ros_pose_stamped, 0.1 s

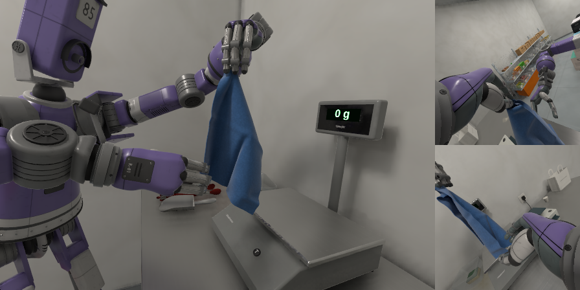R 516 4 1171, 4 94 -35, 100 -4 0, 38, tips 15 21 125, 21 73 126, 4 73 126, -12 74 122. L 560 81 1373, 3 -42 -91, -8 90 -42, 0, tips 16 -43 123, 22 -55 126, 4 -52 124, -13 -47 122. Camera 713 -319 1290, -40 90 -17, 91 41 4
right_pose: {position: {x: 0.5162, y: 0.0035, z: 1.1711}, orientation: {x: -0.591, y: -0.569, z: -0.413, w: 0.396}}
right_gripper: {position: 0.0376}
right_thumb: {thumb_x: 0.0147, thumb_y: 0.0207, thumb_z: 0.1247}
right_index: {index_x: 0.0210, index_y: 0.0731, index_z: 0.1256}
right_middle: {middle_x: 0.0041, middle_y: 0.0734, middle_z: 0.1256}
right_ring: {ring_x: -0.0124, ring_y: 0.0737, ring_z: 0.1218}
left_pose: {position: {x: 0.5602, y: 0.0806, z: 1.3726}, orientation: {x: -0.042, y: 0.976, z: -0.215, w: 0.008}}
left_gripper: {position: 0.0000}
left_thumb: {thumb_x: 0.0156, thumb_y: -0.0431, thumb_z: 0.1232}
left_index: {index_x: 0.0220, index_y: -0.0547, index_z: 0.1259}
left_middle: {middle_x: 0.0043, middle_y: -0.0515, middle_z: 0.1244}
left_ring: {ring_x: -0.0128, ring_y: -0.0471, ring_z: 0.1219}

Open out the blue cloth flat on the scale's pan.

right_pose: {position: {x: 0.5167, y: 0.0228, z: 1.1642}, orientation: {x: -0.591, y: -0.568, z: -0.414, w: 0.396}}
right_gripper: {position: 0.0378}
right_thumb: {thumb_x: 0.0148, thumb_y: 0.0203, thumb_z: 0.1247}
right_index: {index_x: 0.0210, index_y: 0.0733, index_z: 0.1257}
right_middle: {middle_x: 0.0041, middle_y: 0.0736, middle_z: 0.1258}
right_ring: {ring_x: -0.0124, ring_y: 0.0736, ring_z: 0.1217}
left_pose: {position: {x: 0.5600, y: 0.0806, z: 1.3722}, orientation: {x: -0.042, y: 0.976, z: -0.215, w: 0.007}}
left_thumb: {thumb_x: 0.0171, thumb_y: -0.0595, thumb_z: 0.1156}
left_index: {index_x: 0.0202, index_y: -0.0411, index_z: 0.1204}
left_middle: {middle_x: 0.0046, middle_y: -0.0467, middle_z: 0.1221}
left_ring: {ring_x: -0.0128, ring_y: -0.0470, ring_z: 0.1219}
